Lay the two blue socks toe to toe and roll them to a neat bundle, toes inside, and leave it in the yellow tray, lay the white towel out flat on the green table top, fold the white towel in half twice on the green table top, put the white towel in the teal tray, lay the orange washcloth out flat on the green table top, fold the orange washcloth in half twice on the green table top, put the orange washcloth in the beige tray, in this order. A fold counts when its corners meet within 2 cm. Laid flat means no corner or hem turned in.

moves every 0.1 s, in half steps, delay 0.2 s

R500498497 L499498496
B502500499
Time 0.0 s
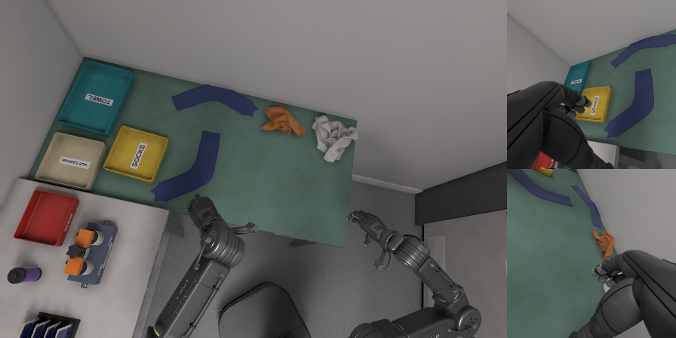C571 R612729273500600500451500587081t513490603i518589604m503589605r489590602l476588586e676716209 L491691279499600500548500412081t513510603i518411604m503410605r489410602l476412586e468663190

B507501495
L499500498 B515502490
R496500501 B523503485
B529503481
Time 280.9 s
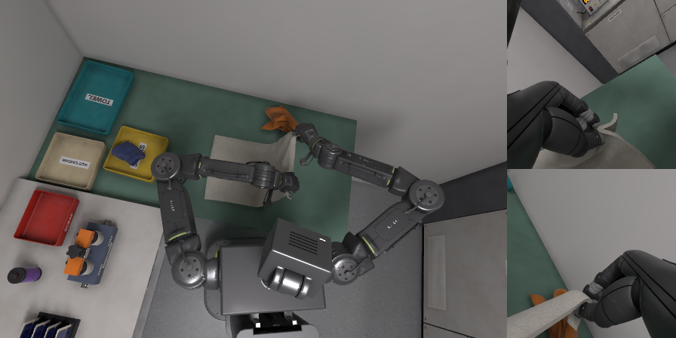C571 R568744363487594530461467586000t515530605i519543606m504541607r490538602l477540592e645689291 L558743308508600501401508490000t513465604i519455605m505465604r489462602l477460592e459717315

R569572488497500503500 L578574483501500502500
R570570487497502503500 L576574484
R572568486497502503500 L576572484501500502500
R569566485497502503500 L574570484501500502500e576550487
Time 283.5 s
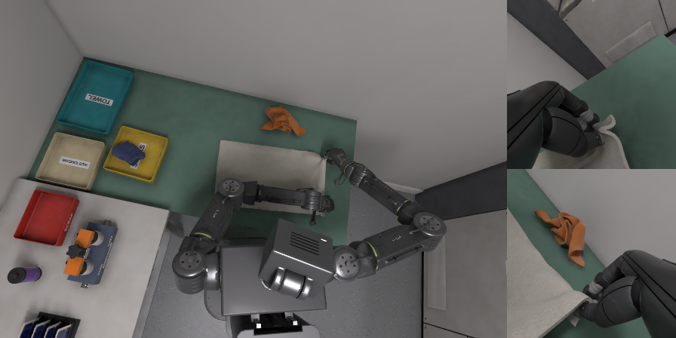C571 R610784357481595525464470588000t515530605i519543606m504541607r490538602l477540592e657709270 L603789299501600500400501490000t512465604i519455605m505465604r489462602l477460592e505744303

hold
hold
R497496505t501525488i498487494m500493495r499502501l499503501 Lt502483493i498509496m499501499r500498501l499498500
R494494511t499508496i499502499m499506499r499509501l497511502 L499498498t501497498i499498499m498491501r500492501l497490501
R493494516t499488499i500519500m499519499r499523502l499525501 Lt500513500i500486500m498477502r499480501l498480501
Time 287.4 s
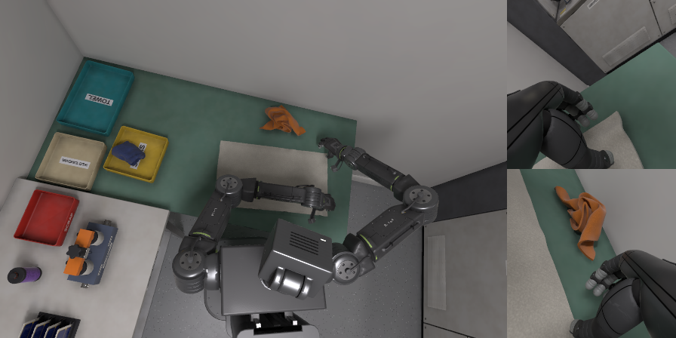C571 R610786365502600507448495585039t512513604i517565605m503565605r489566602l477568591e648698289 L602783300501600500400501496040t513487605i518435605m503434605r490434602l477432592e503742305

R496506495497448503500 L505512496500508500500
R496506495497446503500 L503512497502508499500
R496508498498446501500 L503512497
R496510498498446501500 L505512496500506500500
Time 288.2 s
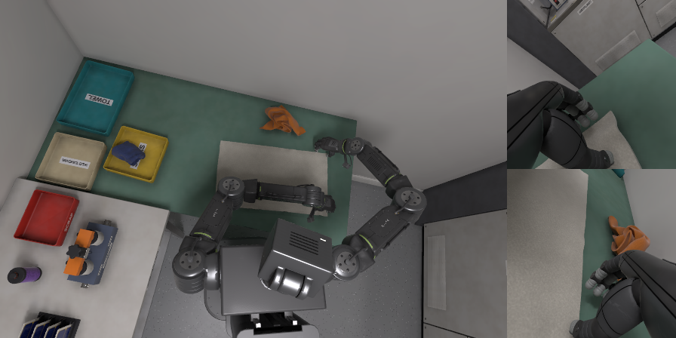C571 R609789364501600502410500544039t512513604i517565605m503565605r489566602l477568591e647712291 L604788299501600500400501504040t513487605i518435605m503434605r490434602l477432592e505743304

R496508495497466500500
hold
hold
hold
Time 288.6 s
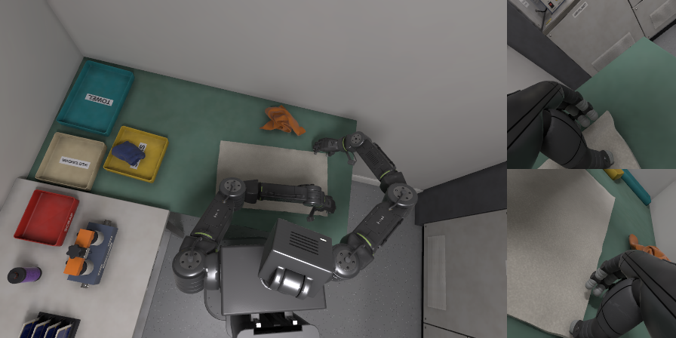C571 R609791364500600501402500520039t512513604i517565605m503565605r489566602l477568591e643716295 L604790299500600500400501508040t513487605i518435605m503434605r490434602l477432592e506744303

hold
L497500497
R499504496 L499508498
R498510494 L499516498
R499516493 L500524500
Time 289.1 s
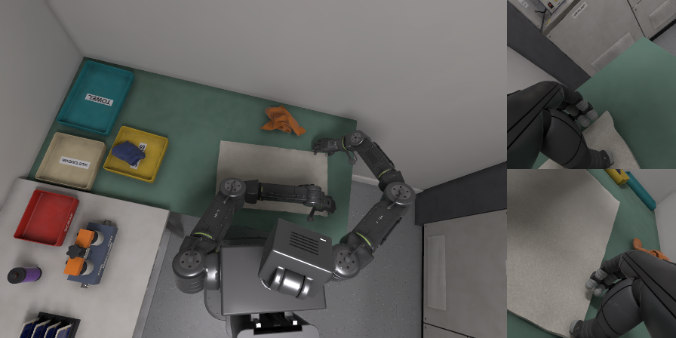C571 R609791364500600500401500516039t512513604i517565605m503565605r489566602l477568591e642716296 L604790299501600500400501508040t513487605i518435605m503434605r490434602l477432592e506744303

R499518493 L500524500e504516486
R499514493 L498518501
hold
hold
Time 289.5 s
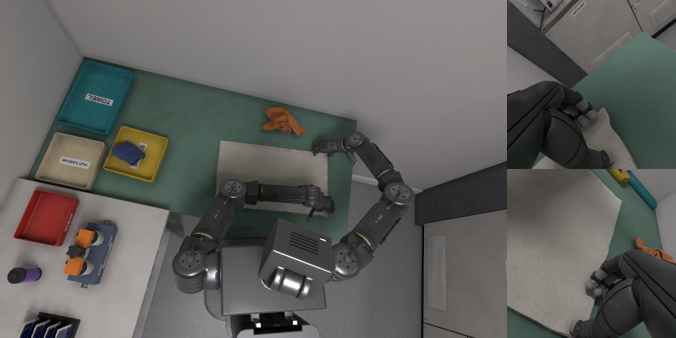C571 R609794363500600500401500517039t512513604i517565605m503565605r489566602l477568591e642717296 L605793299501600500400501508040t513487605i518435605m503434605r490434602l477432592e507745302

Ri500501500
Rt501500500
Rm500501500
Rt501503500i500498500m500497500r500497500l500496500 Lt500497500i500503500m500503500r500503500l500503500
Rt500505500i500495500m500495500r500495500l500494500 Lt500495500i500505500m500505500r500505500l500505500
Rl500494500 Lr500505500l500505500
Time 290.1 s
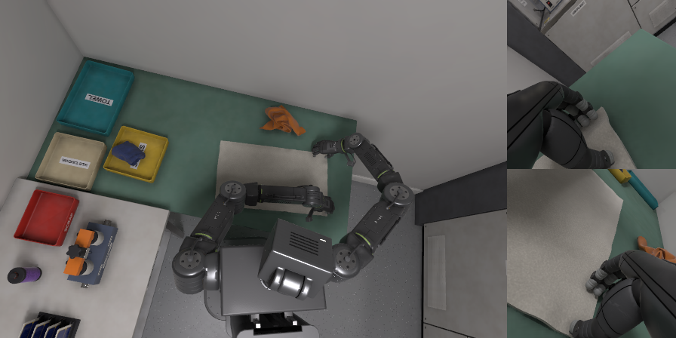C571 R609795363500600500401500517040t512513604i517565605m503565605r489566602l477568591e642718296 L605794299501600500400501508040t513487605i518435605m503434605r490434602l477432592e507746301

Rt500504500i500496500m500495500r500495500l500494500 Lt500495500i500505500m500505500r500505500l500505500
Rt500504500i500496500m500495500r500495500l500494500 Lt500495500i500505500m500505500r500505500l500505500
R499500498i500496500m500495500l500495500 Li500505500m500505500r500505500l500505500
Rt500504500i500496500m500495500r500495500l500495500 Lt500495500i500505500m500505500r500505500l500505500
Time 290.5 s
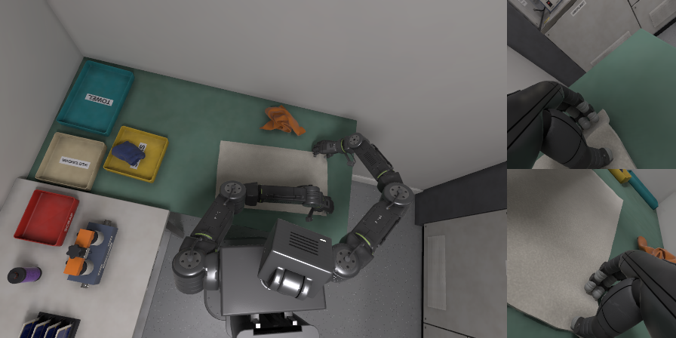C571 R609795363500600500401500517031t513517604i517561605m503561605r489561602l477561591e642718296 L605794300501600500400501508031t513483605i518440605m503439605r490439602l477438592e507746301

Rt500504500i500496500m500495500r500496500l500495500 Lt500495500i500505500m500505500r500505500l500505500
Rt500504500i500496500m500495500r500495500l500495500 Lt500494500i500505500m500505500r500505500l500505500
Rt500504500i500496500m500495500r500495500l500495500 Lt500494500i500505500m500505500r500505500l500505500
Rt500504500i500496500m500495500r500495500l500495500 Lt500494499i500505500m500504500r500505500l500505500
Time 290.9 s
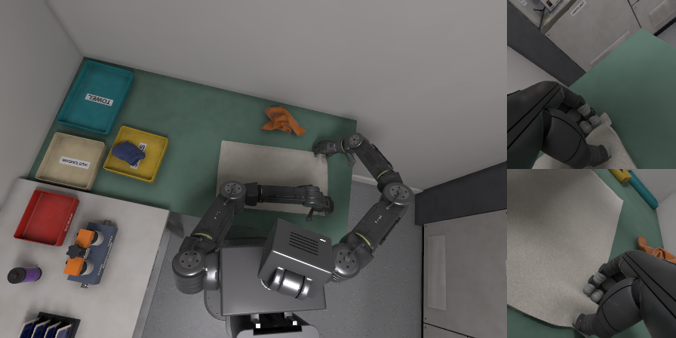C571 R609795363500600500401500517022t513521604i517556605m503555605r489555602l477554592e642718296 L605794300501600500400501508022t513480605i518446605m503446605r490446602l477444592e507746301

Rt500505500i500496500m500495500r500495500l500495500 Lt500493499i500505500m500505500r500505500l500505500
Rt500505500i500496500m500495500r500495500l500495500 Lt500493500i500506500r500505500l500505500
Rt500505500i500496500m500495500r500495500l500495500 Li500506500m500505500r500505500l500505500
Rt500505500i500496500m500494500r500495500l500495500 Lt500493500i500507499m500505500r500505500l501505500
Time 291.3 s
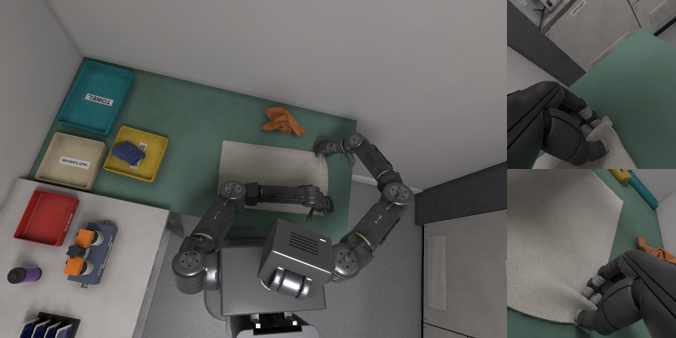C571 R609795363500600500401500517012t513525605i517551605m503549605r489549602l477548592e642718296 L605794300501600500400501508011t513475605i518452606m503451605r490452602l476451592e507746301

Rt500505500i500496500m500494500r500495500l500495500 L499504498t500491499i500508498m500505500r500505500l501505500
Rt500506499i500496500m500494499r500495500 Lt500495499m500506500r500506500l500505500
Rt500507499i500495500m500493499r500495500 Li499506498m500506499
Rt500503499i500494499m500498499 Lt501490498i499504499m500502499l500502500
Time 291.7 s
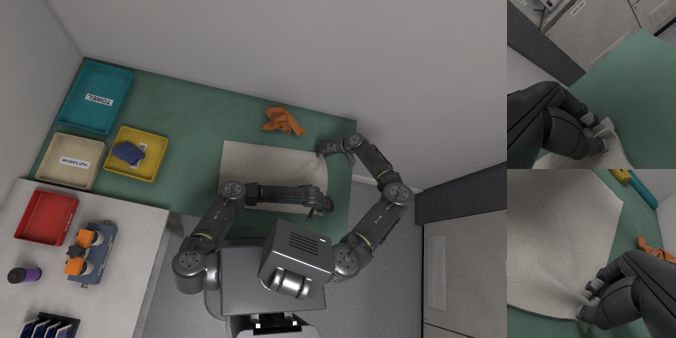C571 R609795363500600500401500517004t513529605i517547605m503544606r489543602l476542592e642718296 L605794299501600500400501508004t512473606i519456606m503455606r490458603l477457592e507746301

Ri500493499 Lt501485496i498506498m500502498
Rt501507498i500497499m501496498 Lt502480494i498508497m501503498
Rt501512497i500496498m501495498
Rt501517495i499495498m501494498
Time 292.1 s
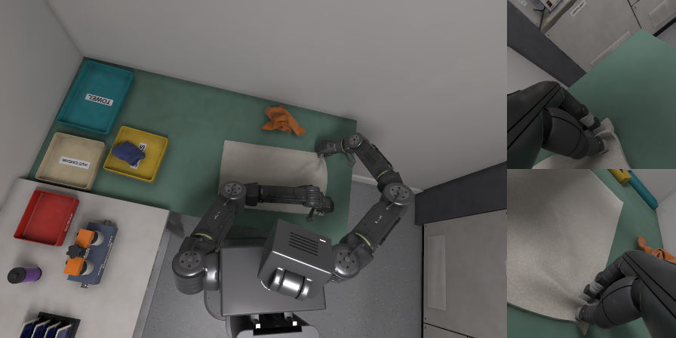C571 R609795363500600500401500517003t512528606i518544606m503543606r489538602l476540592e642718296 L605794299501600500400501508003t512473606i518458606m503457606r489462603l477460592e507746301

Ri499495498
Rt501518495
Ri500494498
Rm500494497
Rt502523492i500491496m500492496 Lt503477492i500511495m500505497
R498500501t503527489i499487495m501490496 L497500497t504472489i499514494m500506496
R497498503t503528489 L498496494
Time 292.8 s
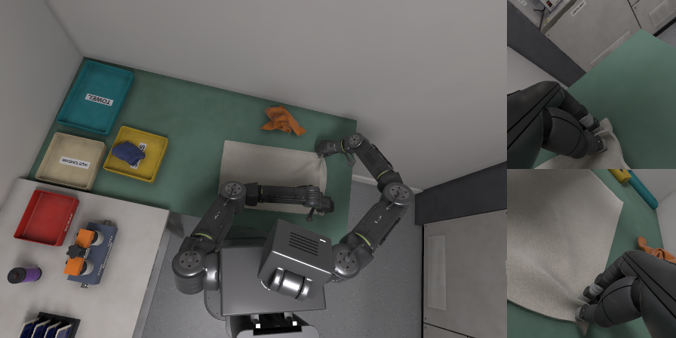C571 R609795363500600500401500517002t512528606i518543606m503542607r489538602l476540592e642718296 L605794299501600500400501508002t512472606i517457606m504457606r489462603l477460592e507746301

R497494503 L498492494m501507497
R494488502m501490495 L498484494
R493480501t503528489 L493476495
R490472498 L490468495t503473489
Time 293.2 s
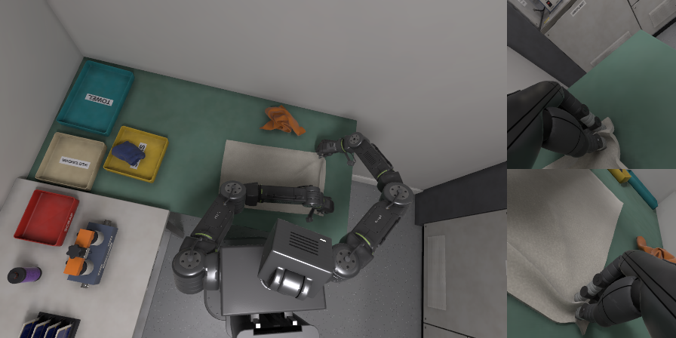C571 R609794363500600500401500517000t513529606i522540605m504541607r489538602l476540592e641718296 L605794299501600500400501508000t512470606i520459605m503456606r489462603l477460592e507746301

R487462498e503478500 L486460496
R480450499 L479450497
R470440499 L469440498m500508496
R456430501 L457428500
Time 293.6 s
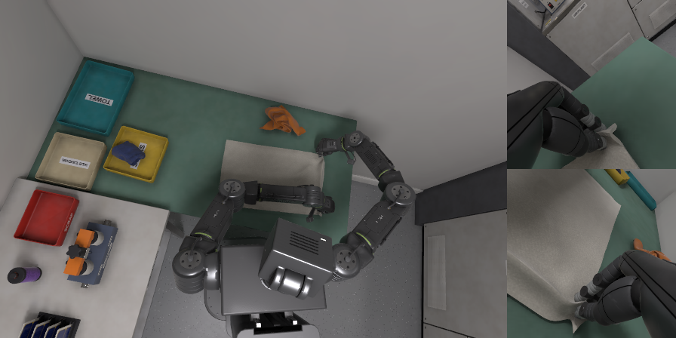C571 R607791364500600500401500517000t514530606i522540605m507542608r489538602l476540592e642716296 L604789299501600500400501508000t512470606i520459605m504457606r489462603l477460592e506745303

R442420503 L443418501e452462539
R429412503e492460512 L430412505e440444547
R422412501 L423412506e432426550
R418416502 L417416505e428422546
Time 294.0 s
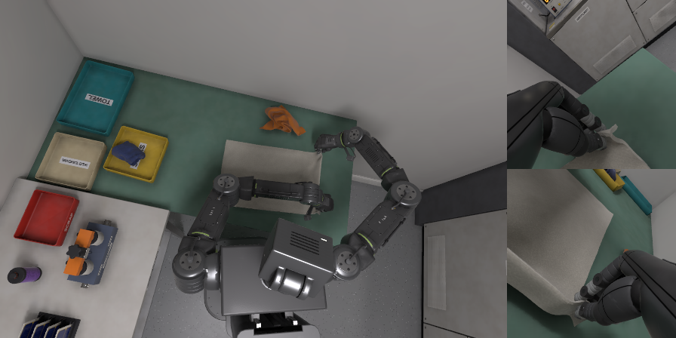C571 R602781364500600500401500517000t514530606i522540605m507542608r489538602l476540592e643710296 L598779299501600500400501508000t512470606i520458605m505457606r489461603l477460592e500741307

R417424505 L418426502
R416432506 L416434504
R413438506 L413440503
R413442506e464468531 L409444504
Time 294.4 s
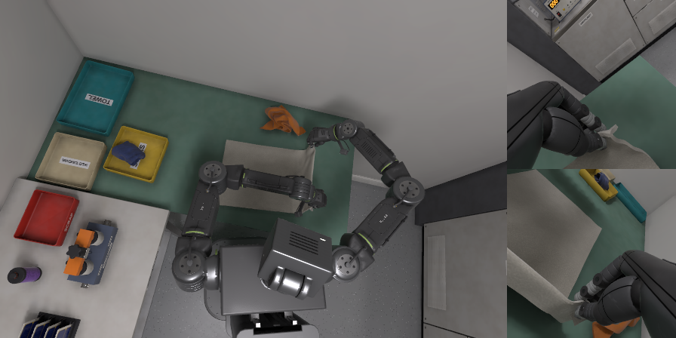C571 R589767365501600500401501517000t514530606i522540605m507542608r489538602l476540592e641704298 L586766300501600500400501508000t512470606i520458605m505457606r489461603l477460592e489730314

R409448504 L406448504e415470505
R406452504 L403452504
R403456504 L399456505
R415466502 L410462503
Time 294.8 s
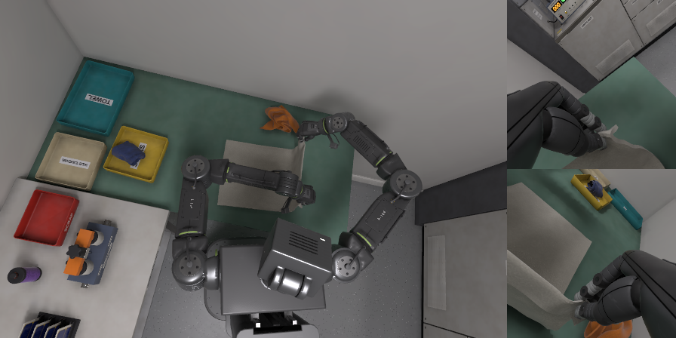C571 R576758367501600500401501517000t514530606i522540605m507542608r489538602l476540592e636699303 L572756301501600500400501508000t512470606i520458605m505457606r489461603l477460592e476725316

R442478503 L439476502
R470488499
hold
hold
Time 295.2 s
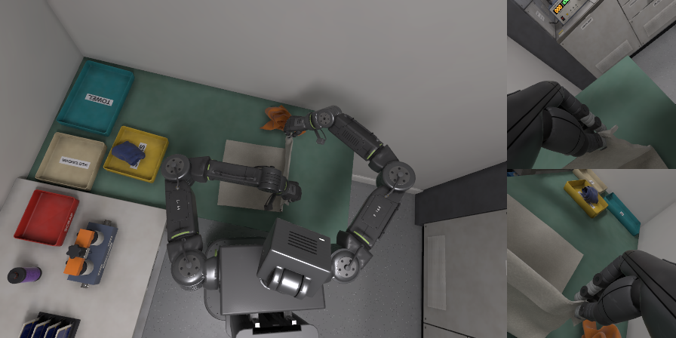C571 R562753368501600500401501517000t514530606i522540605m507542608r489538602l476540592e629695308 L558750302501600500400501508000t512470606i520458605m505457606r489461603l477460592e462722315

hold
hold
hold
hold
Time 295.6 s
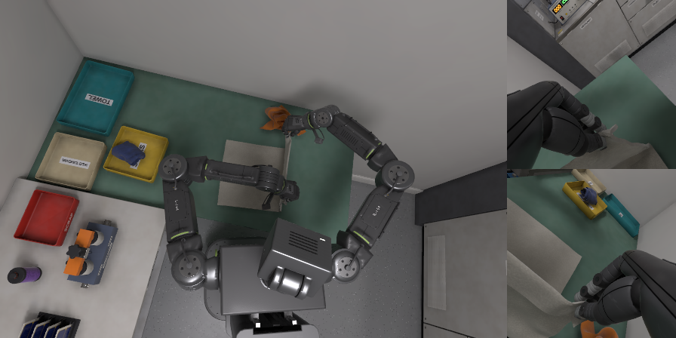C571 R561752368500600500401500517000t514530606i522540605m507542608r489538602l476540592e629695308 L557750303501600500400501508000t512470606i520458605m505457606r489461603l477460592e461721315

hold
hold
hold
hold
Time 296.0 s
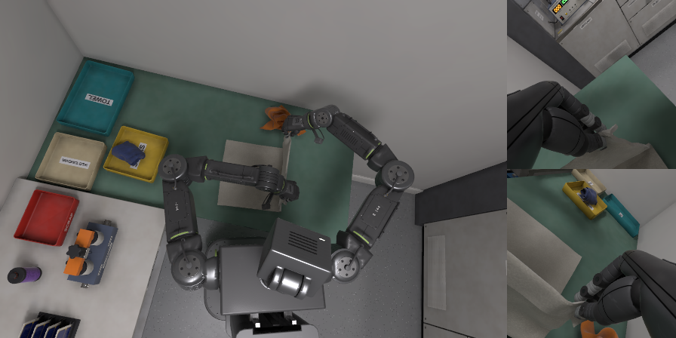C571 R561752368500600500401500517000t514530606i522540605m507542608r489538602l476540592e629695308 L557750303501600500400501508000t512470606i520458605m505457606r489461603l477460592e461721315

hold
hold
hold
hold
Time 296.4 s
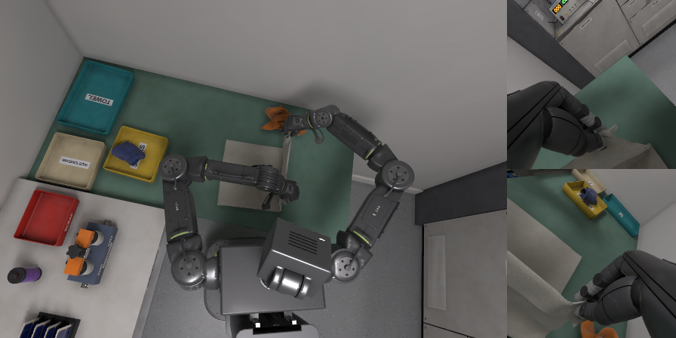C571 R561752368500600500401500517000t514530606i522540605m507542608r489538602l476540592e629695308 L557750303501600500400501508000t512470606i520458605m505457606r489461603l477460592e461721315

hold
hold
hold
hold
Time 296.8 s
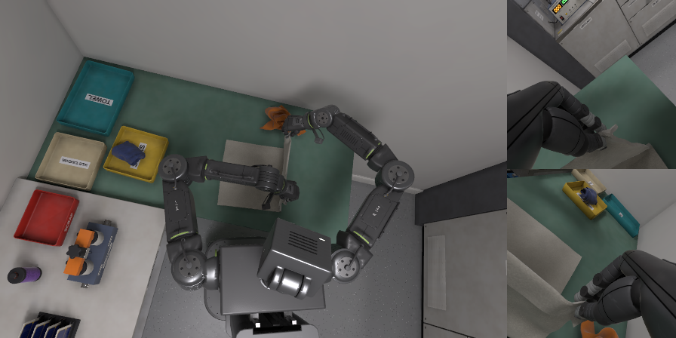C571 R561752368500600500401500517000t514530606i522540605m507542608r489538602l476540592e629695308 L557750303501600500400501508000t512470606i520458605m505457606r489461603l477460592e461721315

hold
hold
hold
hold
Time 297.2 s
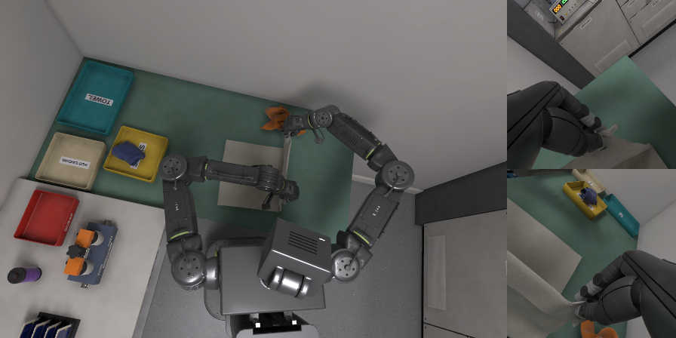C571 R561752368500600500401500517000t514530606i522540605m507542608r489538602l476540592e629695308 L557750303501600500400501508000t512470606i520458605m505457606r489461603l477460592e461721315

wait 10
R466506500 L464508502
R433514502 L433518508
R406522501e437502541 L408530510
R396528502 L400536509
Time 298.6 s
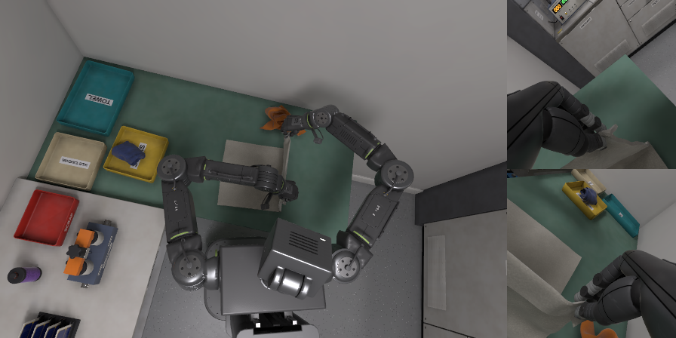C571 R559753368500600500401500517000t514530606i522540605m507542608r489538602l476540592e628695308 L555751303501600500400501508000t512470606i520459605m505457606r489461603l477460592e460722315

R401532501 L404540508
R408538500 L412544507
R415542502e430520532 L417548505
R420548502 L420554505
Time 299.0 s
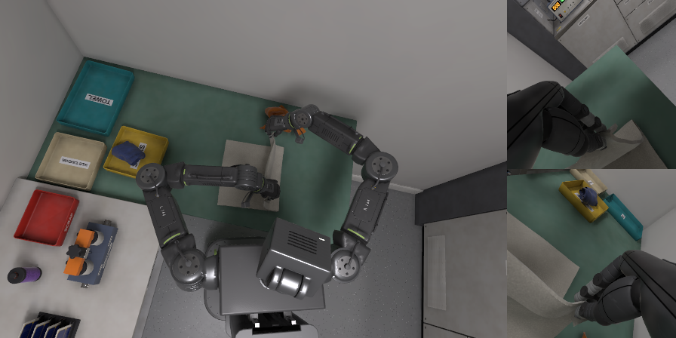C571 R543757369501600500401501517000t514530606i522540605m507542608r489538602l476540592e618696314 L539756305501600500400501508000t512470606i520459605m505457606r489462603l477460592e445725308

R423554503 L423560506
R426560503 L426564506
R433564502 L433564505
R440564501 L439562502
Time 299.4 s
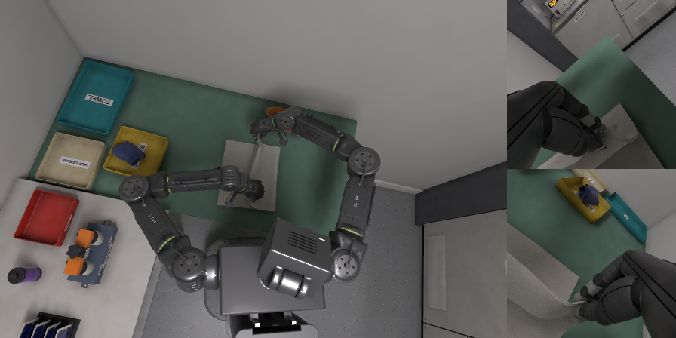C571 R531765370501600500401501517000t514530606i522540605m507542608r489538602l476540592e608699319 L527765306501600500400501508000t512470606i520459605m505457606r489462603l477460592e432728299

R449560499e444540511 L447558503
R455556497 L452556502
R461552497 L456552501e474502467
R462550499 L459548501
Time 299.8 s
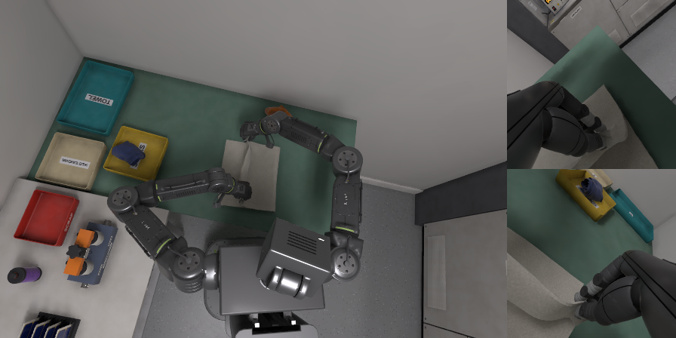C571 R521776370501600500401501517000t514530606i522540605m507542608r489538602l476540592e598706322 L517775307501600500400501508000t512470606i520459605m505457606r489462603l477460592e424730290

R467548499 L463546500
R472544498 L469542500
R482530497 L479530500
R492516497
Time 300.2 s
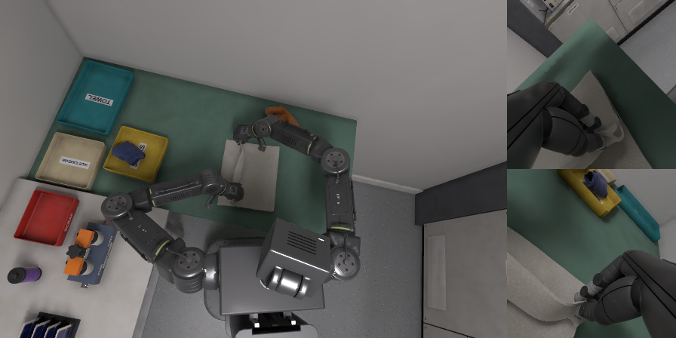C571 R515784370500600500401501517000t514530606i522540605m507542608r489538602l476540592e591712323 L510783308501600500400501508000t512470606i520459605m505457606r489462603l477460592e420731284

hold
hold
hold
hold
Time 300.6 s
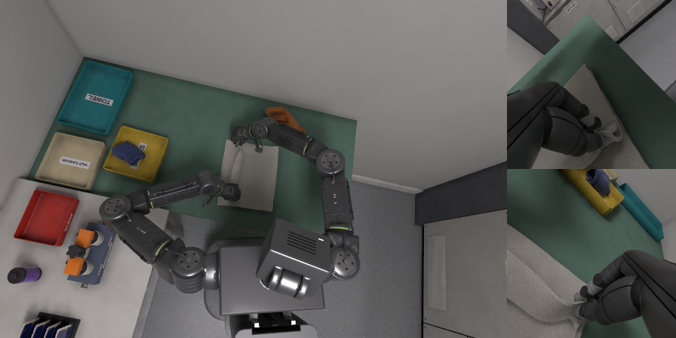C571 R513787370500600500401500517000t514530606i522540605m507542608r489538602l476540592e588715323 L508786308501600500400501508000t512470606i520459605m505457606r489462603l477460592e418732282

hold
R503498497 L503498497
R504498499 L504498499
hold
R503498497
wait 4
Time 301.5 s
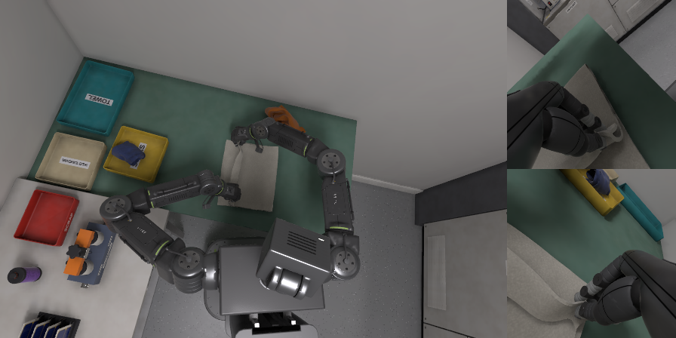C571 R513787370500600500401500517000t514530606i522540605m507542608r489538602l476540592e588715323 L509786308501600500400501508000t512470606i520459605m505457606r489462603l477460592e419732283

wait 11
R523482499 L520482496
R544466502 L540466495
R562450502e556464497 L557454493
R574444500 L564448492
R580440498 L570446490
R584440494 L577444489
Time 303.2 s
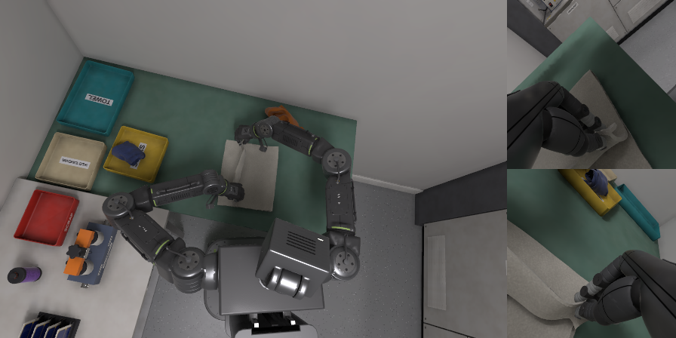C571 R518783371500600500401500517000t514530606i522540605m507542608r489538602l476540592e593712323 L513782308501600500400501508000t512470606i520459605m505457606r489462603l477460592e421732286

R594434493e581462478 L589440490
R606430491 L602434489
R617428489 L614428489
R623426487e593464457 L617426486
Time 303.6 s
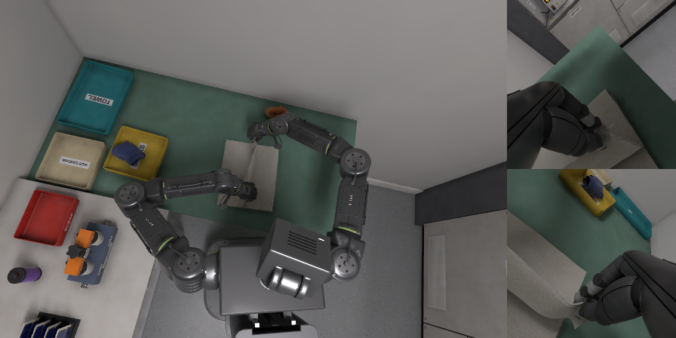C571 R531774370500600501401500517000t514530606i522540605m507542608r489538602l476540592e606705320 L525774307500600500400500508000t512470606i520459605m505457606r489462603l477460592e429732295

R609436488 L605434487
R583450489 L580446486
R543472492 L540468492
R503488495 L503488497
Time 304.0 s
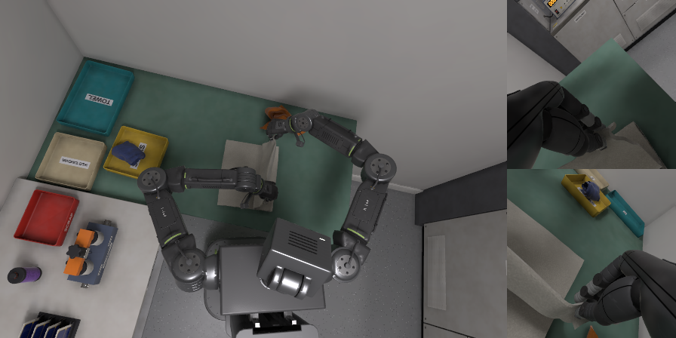C571 R550763369500600501401500517000t514530606i522540605m507542608r489538602l476540592e621699313 L543762305500600500400500508000t512470606i520459605m505457606r489462603l477460592e446730307

R467504499 L469504500
R443514501 L446514502
R432522503e448508529 L433522502
R429526503 L429526503
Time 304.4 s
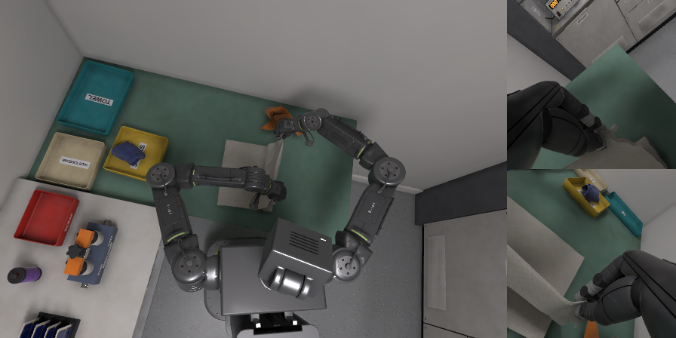C571 R554760368500600500401500517000t514530606i522540605m507542608r489538602l476540592e624698312 L547759304500600500400500508000t512470606i520459605m505457606r489462603l477460592e450728309

R429530503 L429530503
R430534505 L433536502
R433540505 L436544502
R436546505 L439548502
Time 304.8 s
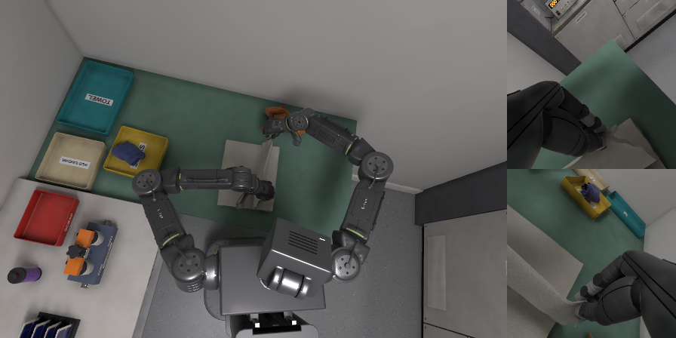C571 R543764369500600500401500517000t514530606i522540605m507542608r489538602l476540592e616700316 L536763305501600500400501508000t512470606i520459605m505457606r489462603l477460592e439729303

R439550502e440530520 L442552503
R443550501 L444552503
R446548502 L447550503
R452546502 L452546502
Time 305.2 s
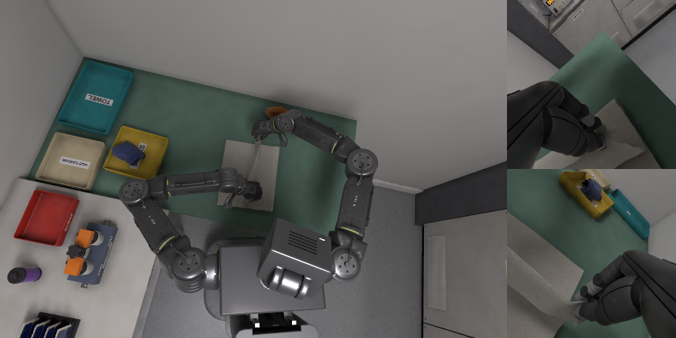C571 R532771370500600500401501517000t514530606i522540605m507542608r489538602l476540592e607704320 L526770306501600500400501508000t512470606i520459605m505457606r489462603l477460592e430731295

R454544502 L456542504
R459542501 L459542504
R462540501 L461542504
R466538500 L464540502
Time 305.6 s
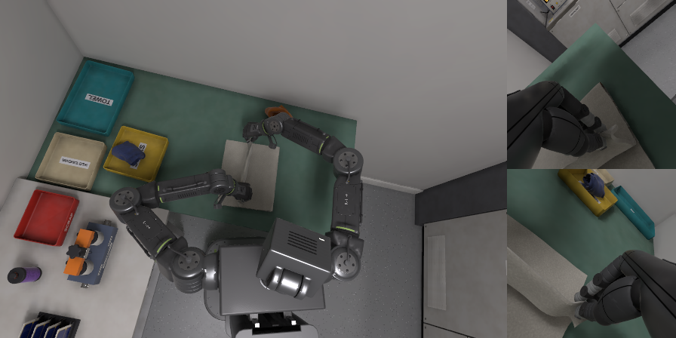C571 R524779371500600500401500516000t514530606i522540605m507542608r489538602l476540592e598709322 L518778307501600500400501508000t512470606i520459605m505457606r489462603l477460592e424733289

R476526500 L476528500
hold
hold
hold
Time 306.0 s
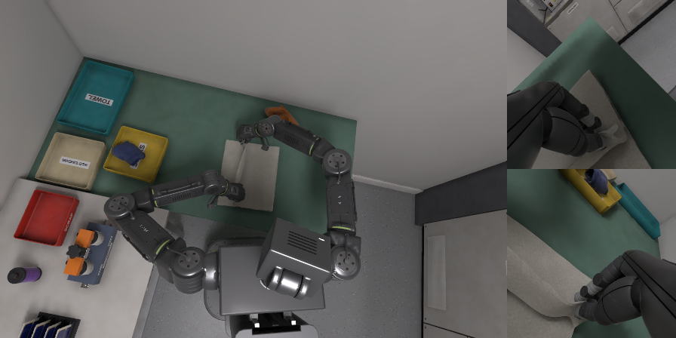C571 R518785372500600500401501517000t514530606i522540605m507542608r489538602l476540592e592714322 L512785308501600500400501508000t512470606i520459605m505457606r489462603l477460592e421733284

R502500496
hold
hold
hold
R493496498 L492498499
